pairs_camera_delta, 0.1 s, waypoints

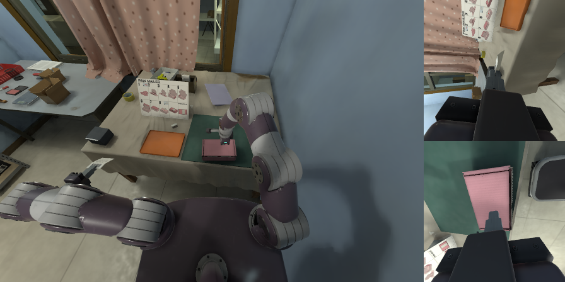R 68 12 865, -1 44 90, 7 90 -43, 0. L -636 146 756, 6 -56 82, -3 82 56, 0. Base. Head 0 54. Camera 1628, 0 -58 -81

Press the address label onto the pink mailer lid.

R: position x=+2 y=-4 z=+4 rotation rx=-0.2 ry=-0.2 rz=+0.8 | L: position x=+32 y=-8 z=+5 rotation rx=+0.1 ry=+0.4 rz=+0.7 grip=-1 | base forward=+0 left=-1 turn_left=+0.0 | head pan=-0.1 tilt=-0.1
